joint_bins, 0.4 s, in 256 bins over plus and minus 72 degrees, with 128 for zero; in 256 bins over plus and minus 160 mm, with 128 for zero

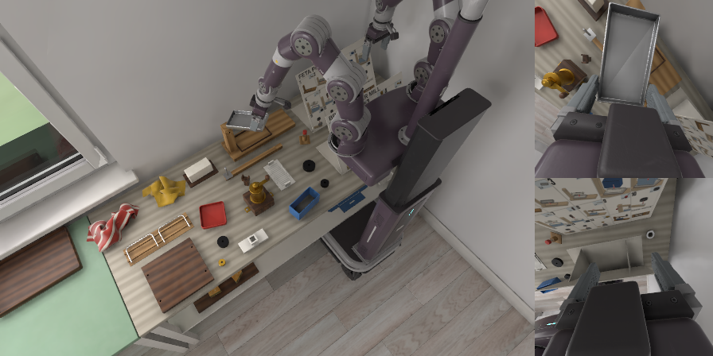R joints 6 3 18 121 0 38 -6, 351 -218 350, 0 0 -100, 0 -100 0, 94. L joints 25 13 21 121 -20 8 31, 389 354 298, 25 17 -95, 59 -81 1, 86. Torso joints 830. Base. Camera -407 756 1345, 45 -23 -86, -56 -83 -7

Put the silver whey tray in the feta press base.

128 128 128 128 128 128 128 255 114 112 172 99 91 136 192 201 128 128 128 128
